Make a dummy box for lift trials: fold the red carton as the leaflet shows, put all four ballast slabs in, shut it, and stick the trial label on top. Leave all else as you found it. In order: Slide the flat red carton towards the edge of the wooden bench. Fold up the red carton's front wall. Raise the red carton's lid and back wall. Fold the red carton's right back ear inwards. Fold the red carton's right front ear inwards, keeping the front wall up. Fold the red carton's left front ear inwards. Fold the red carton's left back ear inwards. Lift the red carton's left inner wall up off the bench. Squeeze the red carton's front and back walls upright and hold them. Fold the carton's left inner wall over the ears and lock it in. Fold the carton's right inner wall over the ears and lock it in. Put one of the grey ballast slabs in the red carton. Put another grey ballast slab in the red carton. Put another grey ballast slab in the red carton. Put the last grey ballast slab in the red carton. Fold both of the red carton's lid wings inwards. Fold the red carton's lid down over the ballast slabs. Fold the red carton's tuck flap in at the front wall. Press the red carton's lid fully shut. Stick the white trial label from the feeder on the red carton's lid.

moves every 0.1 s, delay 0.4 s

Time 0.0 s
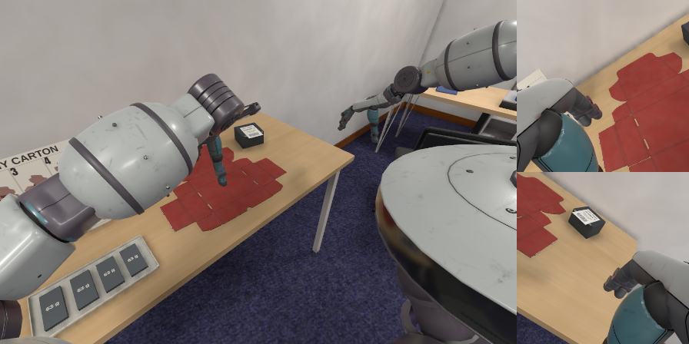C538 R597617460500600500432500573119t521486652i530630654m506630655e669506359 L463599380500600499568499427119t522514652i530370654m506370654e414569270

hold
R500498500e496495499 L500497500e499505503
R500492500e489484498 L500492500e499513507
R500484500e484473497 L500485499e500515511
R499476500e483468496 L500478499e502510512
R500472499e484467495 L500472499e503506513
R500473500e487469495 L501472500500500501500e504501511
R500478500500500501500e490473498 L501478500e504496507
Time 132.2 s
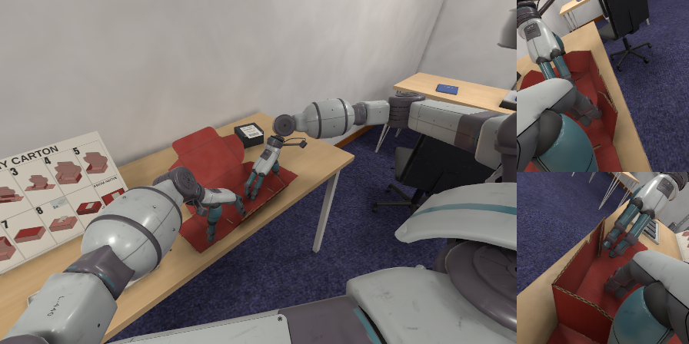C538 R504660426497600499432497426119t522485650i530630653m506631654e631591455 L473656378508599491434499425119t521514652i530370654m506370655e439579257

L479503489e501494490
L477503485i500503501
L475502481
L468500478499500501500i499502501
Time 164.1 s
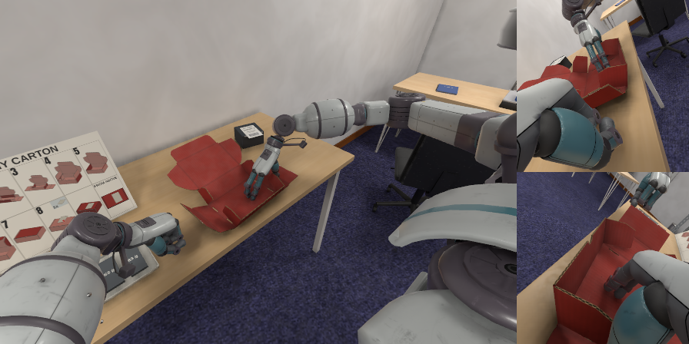C538 R504660426496600499432497426119t522484650i530630653m506630655e631591455 L437648350507599513449515415000t548422628i529447579m507450580e449571221

Rm498498502
hold
hold
hold
Lt499497499
Rm499498501
hold
Lt499498499
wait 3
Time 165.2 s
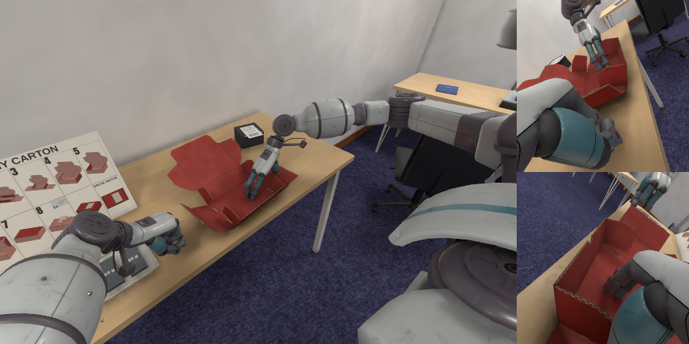C538 R504660426496600499433497426119t522484650i530630653m506630655e631591455 L437648350507599512449514415000t547422629i529447578m507450580e449571221

hold
hold
Rm499498503
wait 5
Rt503507501m498498502
hold
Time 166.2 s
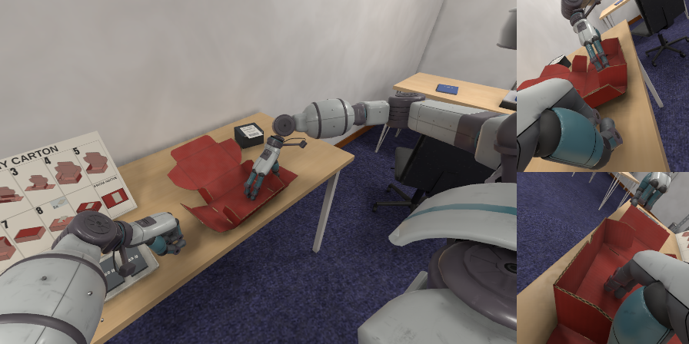C538 R504660426496600499433497426119t522484650i530630653m506631655e631591455 L437648351507599512449514415000t547422629i529447578m507450580e449571221

hold
hold
hold
hold
hold
hold
hold
hold
Rm499497502
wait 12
Rm499496502
Lt499499500i500503502
Lt498510511i499510521m500500502
Lt494534524i501494556m501498505
Lt488565525i498452573m501498509
Lt480567512i495420557
Lt483551502i492427521m500497508
Rm498496502 Lt485532494i494461498
Lt491516496i497488497
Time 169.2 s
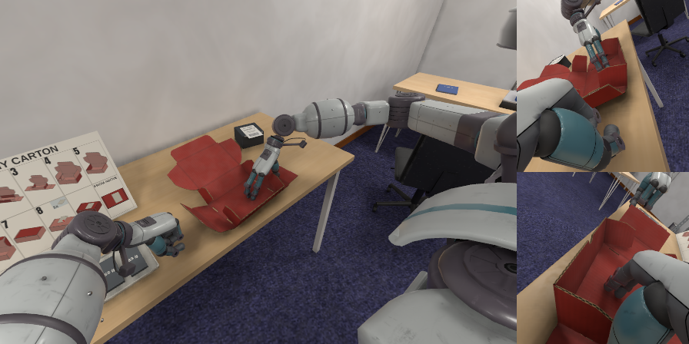C538 R504660426496600499433497426119t522484650i530630653m506631654e631591455 L437648350507599512449514415000t548430636i528453586m507450581e449571221

Lt494509497i499496499
R501524500 L498501502t497496500i499507502
R501507499 L498490502t499490501i500515503
R500485499m499496502 L498476502t499487501i500518502
